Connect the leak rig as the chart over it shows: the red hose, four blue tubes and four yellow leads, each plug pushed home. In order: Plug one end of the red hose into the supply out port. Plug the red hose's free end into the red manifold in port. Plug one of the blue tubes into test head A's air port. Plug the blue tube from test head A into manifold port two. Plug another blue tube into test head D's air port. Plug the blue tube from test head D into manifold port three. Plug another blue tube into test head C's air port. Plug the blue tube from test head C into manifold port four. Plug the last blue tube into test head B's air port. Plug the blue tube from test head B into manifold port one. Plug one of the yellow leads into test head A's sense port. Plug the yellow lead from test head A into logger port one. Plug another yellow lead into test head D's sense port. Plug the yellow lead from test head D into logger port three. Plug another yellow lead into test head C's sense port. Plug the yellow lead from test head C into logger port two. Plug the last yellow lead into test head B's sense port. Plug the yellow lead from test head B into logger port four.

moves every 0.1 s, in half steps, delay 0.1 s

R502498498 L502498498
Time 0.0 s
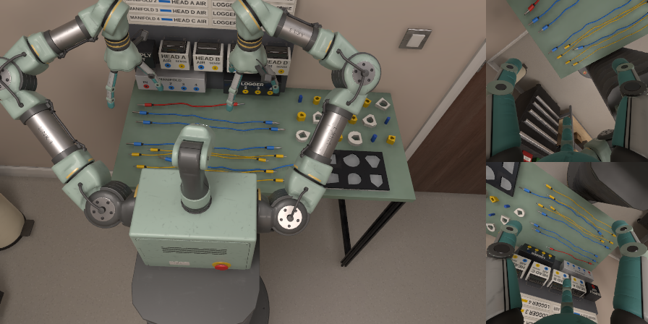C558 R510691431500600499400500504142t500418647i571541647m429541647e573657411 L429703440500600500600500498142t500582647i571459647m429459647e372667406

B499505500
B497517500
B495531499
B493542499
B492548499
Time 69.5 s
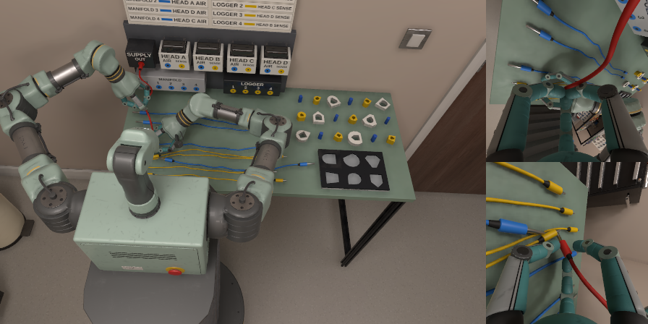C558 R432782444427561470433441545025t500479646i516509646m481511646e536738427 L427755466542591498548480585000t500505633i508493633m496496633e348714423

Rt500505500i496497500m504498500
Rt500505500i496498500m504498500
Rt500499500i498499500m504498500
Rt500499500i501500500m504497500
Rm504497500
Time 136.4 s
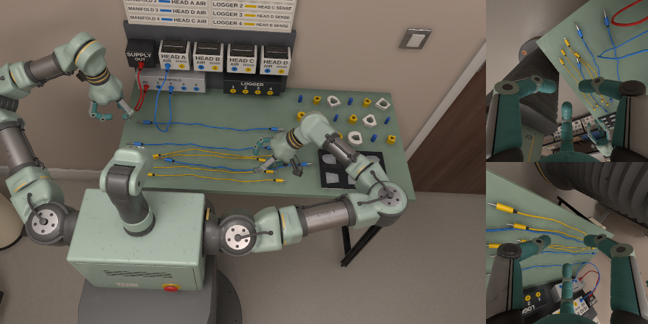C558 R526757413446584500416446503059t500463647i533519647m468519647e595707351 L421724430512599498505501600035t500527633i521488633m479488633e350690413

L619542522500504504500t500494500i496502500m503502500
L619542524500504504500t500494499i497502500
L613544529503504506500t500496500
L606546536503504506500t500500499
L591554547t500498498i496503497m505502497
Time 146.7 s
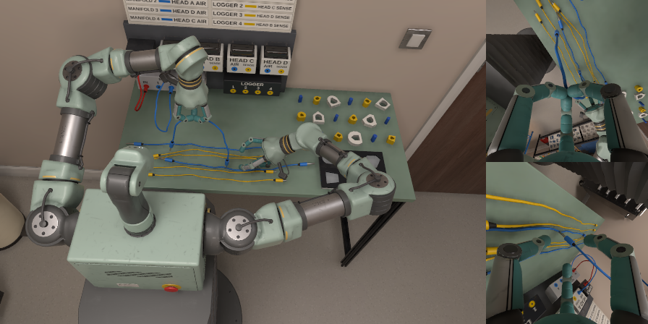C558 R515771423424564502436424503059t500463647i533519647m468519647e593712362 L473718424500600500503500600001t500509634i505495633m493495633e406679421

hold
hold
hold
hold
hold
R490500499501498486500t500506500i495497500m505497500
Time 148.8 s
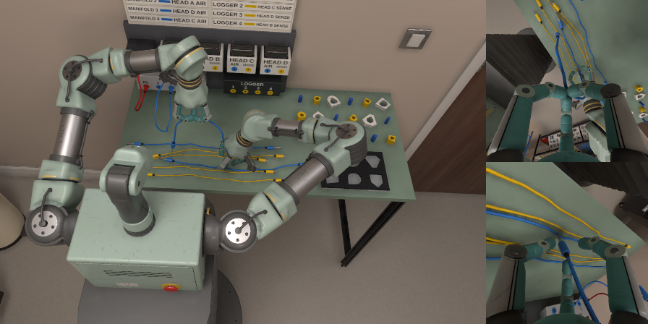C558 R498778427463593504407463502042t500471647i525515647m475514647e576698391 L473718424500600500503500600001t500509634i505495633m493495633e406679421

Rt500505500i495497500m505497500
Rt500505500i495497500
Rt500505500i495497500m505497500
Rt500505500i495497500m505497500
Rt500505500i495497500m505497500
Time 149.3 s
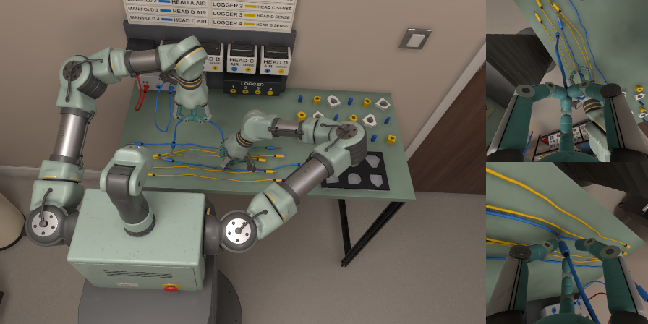C558 R498778427463593504407463502029t500477647i519511647m480512647e576698391 L473718424500600500503500600001t500509634i505495633m493495633e406679421

Rt500505500i495497500m505497500
Rt500505500i495497500m505497500
Rt500505500i495497500m505497500
Rt500505500i495497500m505497500
Rt500501499i498499499m503498499
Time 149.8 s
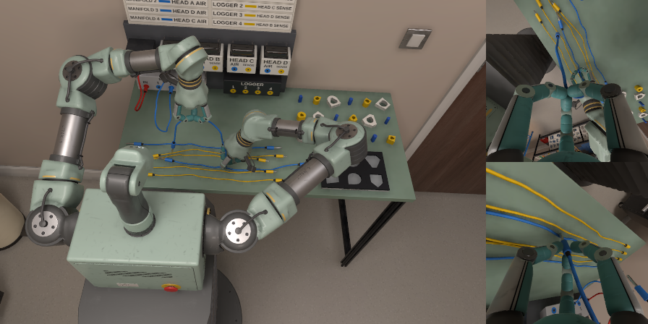C558 R498778427463593504407463502013t500485647i512507647m488507647e576698391 L473718424500600500503500600001t500509634i505495633m493495633e406679421

Rt500506497i492495495m508495495
Rt500511494i485491490m515491490
Rt500516492i480489487m519489487
Rm518490488
hold
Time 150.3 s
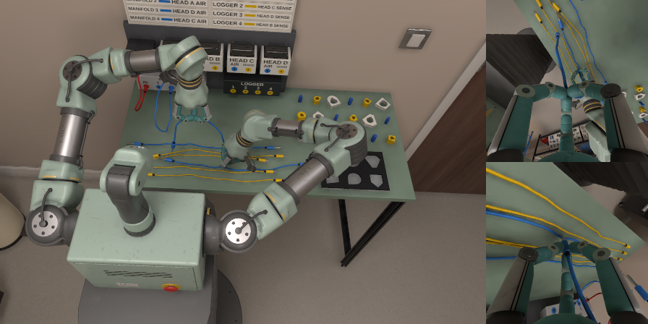C558 R498778427463593504407463502009t500486646i511506646m490506646e576698391 L473718424500600500503500600001t500509634i505495633m493495633e406679421

Rt500514492
hold
hold
R496498498
hold
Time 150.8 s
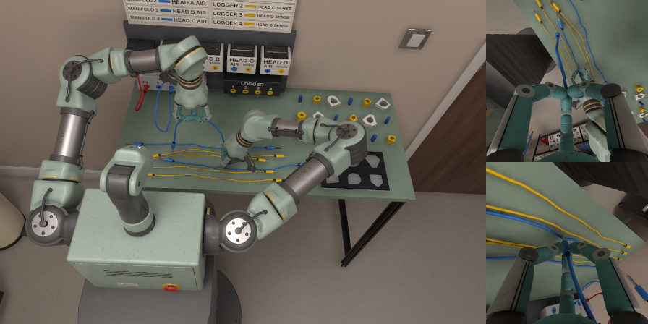C558 R498778427463593504407463502008t500487646i510506646m490506646e576698391 L473718424500600500503500600001t500509634i505495633m493495633e406679421

hold
hold
R513476507514498495500 L494502505499490488500
R528454515529496489500 L491506511498482478500
R536438522539494486500 L491512515497474470500
R539434524541492484500 L496512517497474468500
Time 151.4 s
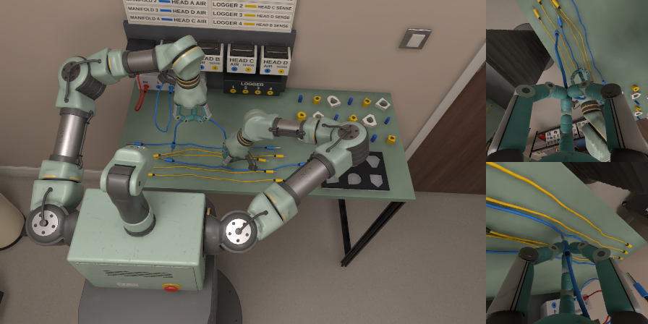C558 R500775428465593510406465498008t500487646i510506646m490506646e577697389 L473718425505600499498501600001t500509634i505495633m493495633e404682423

R539434524541492484500 L502512516495474468500
R541434526543492484500 L506512518495474468500
R543434530543492484500 L512512517493474469500
R546434534543492484500 L516512517491474469500
R548436539543492484500 L524512516489476473500
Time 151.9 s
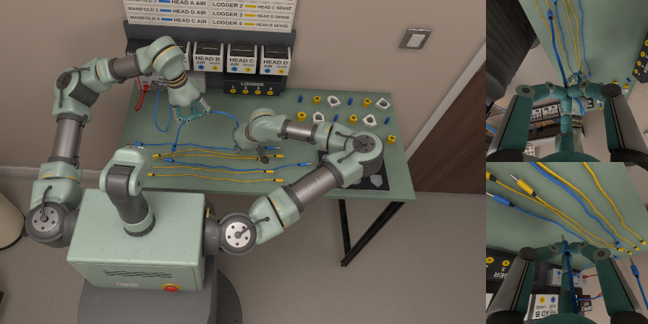C558 R509761435474589537404479483008t500487646i510506646m490506646e583693378 L475722429529596499479507598001t500509634i505495633m493495633e396697427

R551440543543492484500 L532512517490476479500
R553440545543492484500 L544512516491476487500
R555440547543492484500 L552512515489476495500
R553444547543492484500 L554510515490476499500
R547450548543492484500 L552510517490476501500
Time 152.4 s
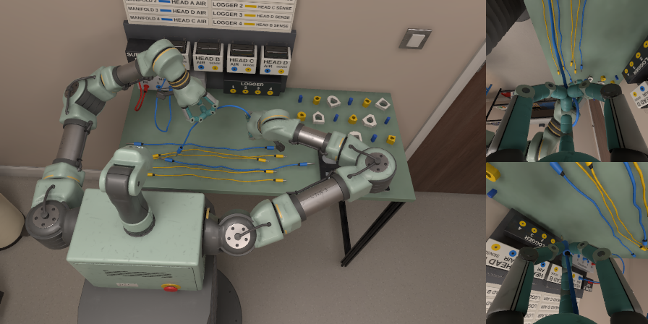C558 R521748445481576562404498473008t500487646i510506646m490506646e589697368 L483725433543590499463519591001t500509634i506495633m493495633e398707429

R539460550543492484500 L546512518490476499500
R533470553543492486500 L538514518490476499500
R525482552543492486500 L530514517490476499500
R519492550543492484500 L528512517490476499500
R517500551543492484500i482488488m517490489 L526512518490476501500
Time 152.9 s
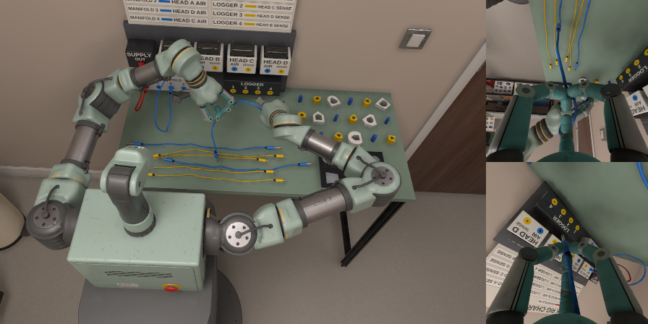C558 R530740458484555582406518470008t500487646i510506646m490506646e592703363 L493728438543590499448526581001t500509634i506495633m493495633e408708428

R515504553543492484500 L528510517490476501500
R514506555541492486500 L526512518490476501500
R510508555539492486500e493528527 L526510516490476499500
R506510558535492486500 L519508512490476499500
R500514560529494489500 L515504507488476499500
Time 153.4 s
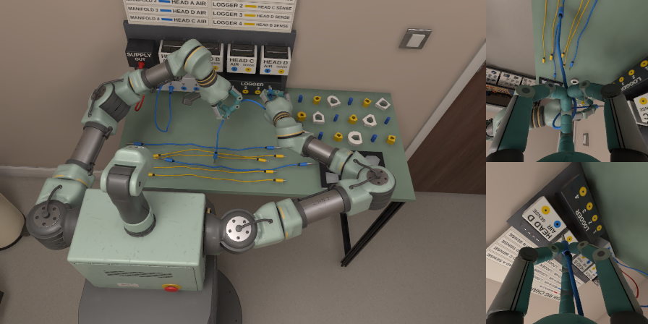C558 R534741470484530594411537473008t500487646i510506646m490506646e592710365 L500731442542591499434531568001t500509634i506495633m493495633e414710428

R496520565523494492500 L510500503488476499500
R492522561520496494500 L506500501490476499500
R494518543 L502498498494484501500
R494508519506500497500
R496498502 L498496496
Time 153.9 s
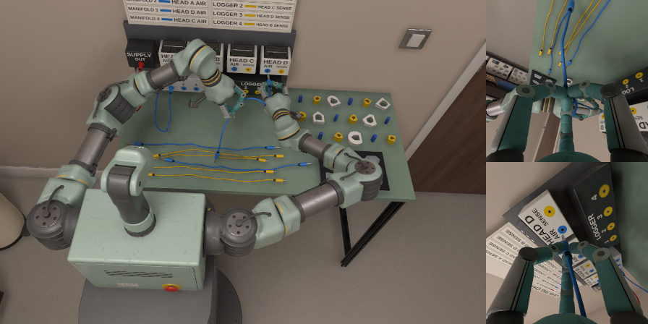C558 R534745484481515597415547476008t500487646i510506646m490506646e588717375 L502732444543590499423537553001t500509634i506495633m493495633e418711427

hold
hold
hold
hold
hold
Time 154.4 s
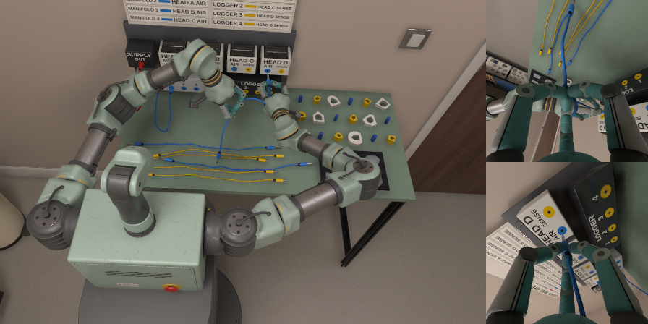C558 R534745484481514597415547477008t500487646i510506646m490506646e588717375 L502732443542591499423536552001t500509634i506495633m493495633e418711427

R498496498
hold
hold
hold
hold
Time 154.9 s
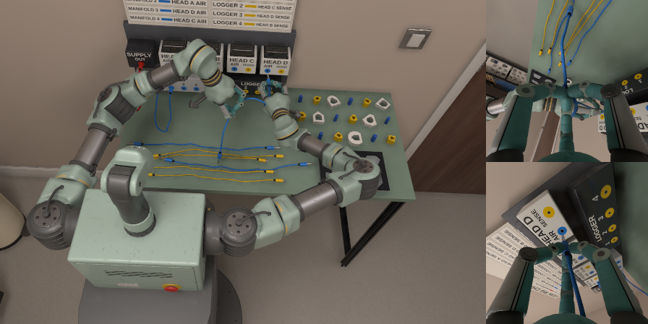C558 R534745484481514597415547477008t500487646i510506646m490506646e588717375 L502732443542591499423536552001t500509634i506495633m493495633e418711427

R495498511504506500500 L497498508
R494502521508512499500 L498498518
R492502525508512499500 L498498522
R496500522 L500498518
R498498516 L499498512
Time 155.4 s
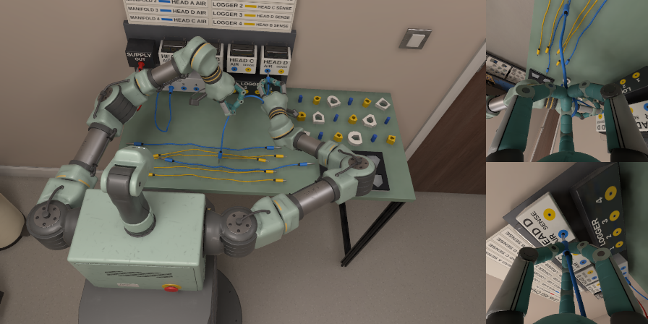C558 R533746488486511598414548483008t500487646i510506646m490506646e586719379 L502732447542591499423537552001t500509634i506495633m493495633e418710427

R497498510 L499496508
R497498506t500515492m516489490 L498496504
R498496502
hold
hold
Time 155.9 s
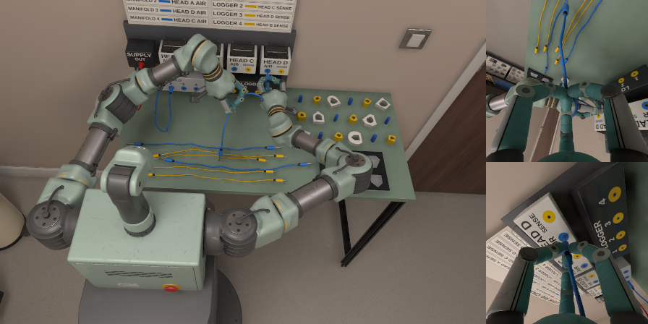C558 R533746491487510599414548484008t500487646i510506646m490506646e584720381 L503732449542591499423536552001t500509634i506495633m493495633e419709426

hold
hold
hold
hold
hold
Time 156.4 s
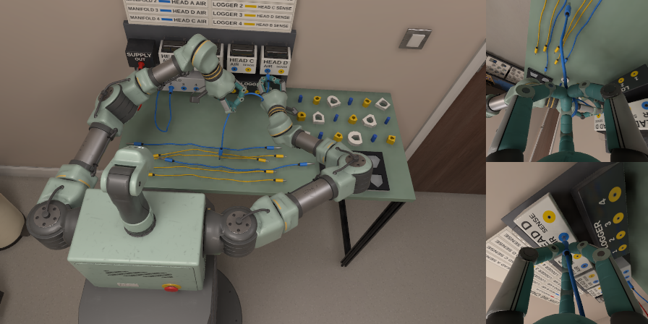C558 R533746491487510599414548484008t500487646i510506646m490506646e584720381 L503732449542591499423536552001t500509634i506495633m493495633e419709426

hold
hold
hold
hold
hold
hold
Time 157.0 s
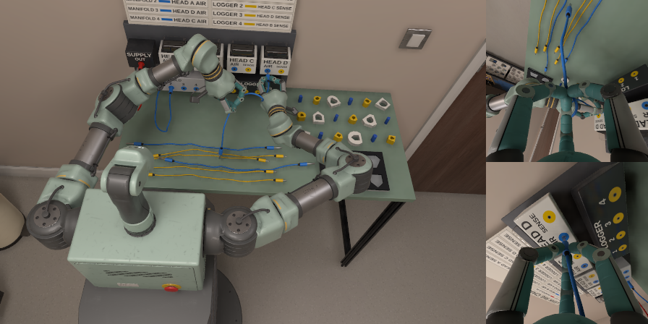C558 R533746491487510599414548484008t500487646i510506646m490506646e584720381 L503732449542591499423536552001t500509634i506495633m493495633e419709426

L498496496
hold
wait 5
R497496508 L497498506
R498498520t501521487i475484481m523485482 L496498517t500491494i491507492m510507492
R497498530t501523485i473483478m525484480 L496496522t500486489i485510485m516511485
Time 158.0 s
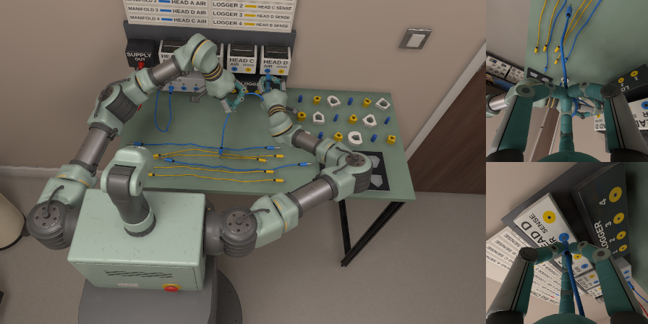C558 R533746491487510599414548484008t500487646i510506646m490506646e584720381 L503732449542591499423536552001t500509634i506495633m493495633e419709426

R497496532m526483479 L498496524t500483486i482512481m520513480
R498496536 L499496526
R499496534 L499498526
R499498530i473482478 L498498520i482512481
hold
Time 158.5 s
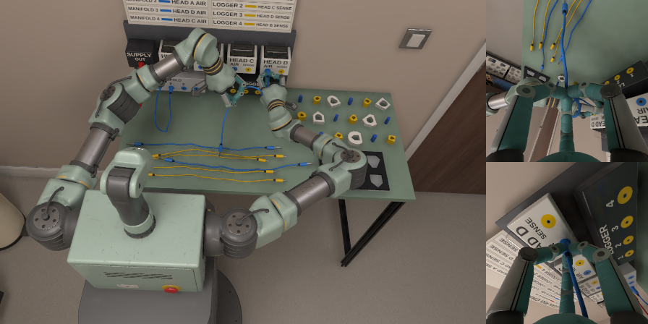C558 R533746496487510599414548483007t500488645i510506646m490506646e582720385 L503732454542591499423536552000t500509634i505495633m493495633e421707426

R499496510t500521487i472483477m527483478 L498498500
R499496506e495492509 L498500496
R498496500e500492500 L497500490
R497496494 L497500486e500516500
R497496494 L497496486e502512500
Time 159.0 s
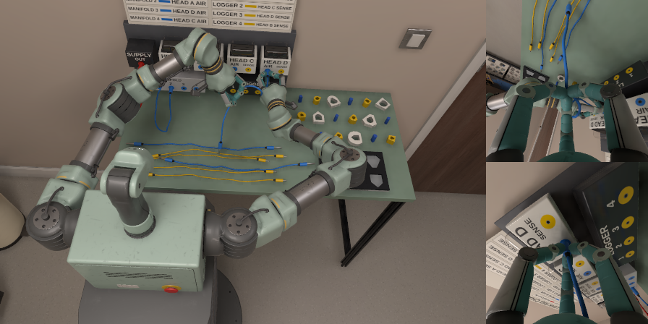C558 R533746497487510599414548483007t500488645i509506646m491506646e581719386 L503732455542591499423536552000t500509634i505495633m493495633e421707426

R497496494 Le506508499
L497496492
hold
hold
hold
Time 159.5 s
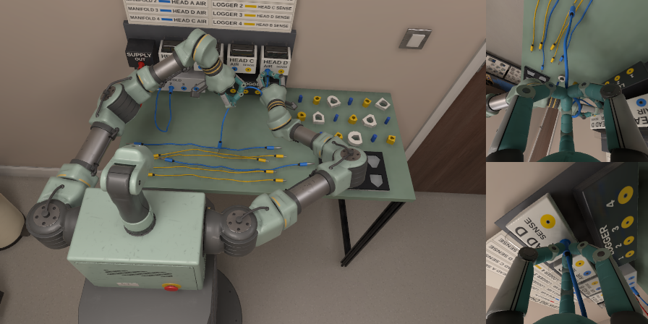C558 R533746497487510599414548484007t500488645i509506646m490506646e582719386 L503732454542591499423536552000t500509634i505495633m493495633e421708426

hold
Rt500512494i485491490m515491490
Rt500500499i499500500m501500500
Rt500499500i501501500m499501500
Rt500498500i502501500m498501500
Rt500497499i502501499m498501499
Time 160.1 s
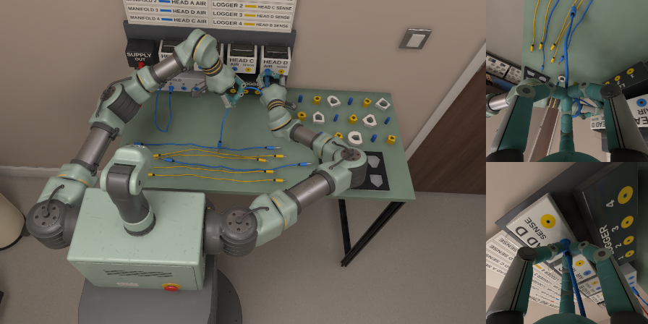C558 R533746497487510599414548484011t500486645i511507647m489507647e582719385 L503732454542591499423536552000t500509634i505495633m493495633e421708426

Rt500491500i508504499m492504499
Rt500489501i511506500m489506500
Rm491505501
hold
Ri502501500
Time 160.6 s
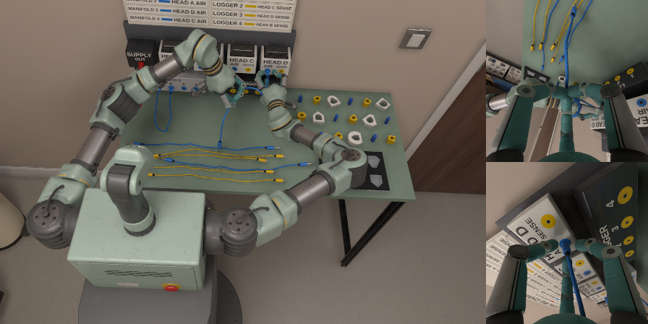C558 R533746497487510599414548484033t500475646i521513646m479513646e582719385 L503732454542591499423536552000t500509634i505495633m493495633e421708426

Rm499500500
hold
R502492484498500502500t500491500i508504500m492504500
R512484459494500505500t500489500i510505500m490506500
R524470435487500507500m492505500
R535456424479500512500
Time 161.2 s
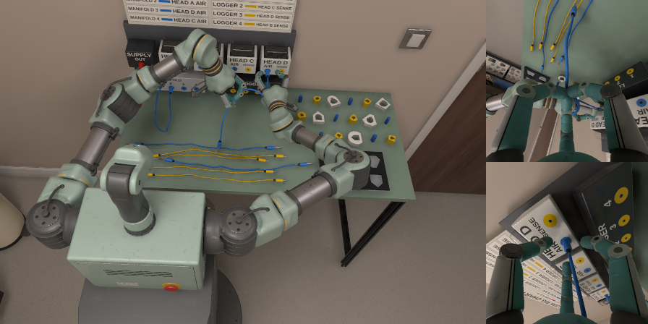C558 R534745493487512598413547483054t500465646i530517646m470517647e583719383 L503732454542591499423537552000t500509634i505495633m493495633e421708426

R540448422472498517500 L497496494498498500500
R542446421466498521500 L499496492498496500500
R538454420462496524500 L503498488496492500500
R532464420462496524500 L506498479494486499500
R526478419460496526500 L511498469490478499500
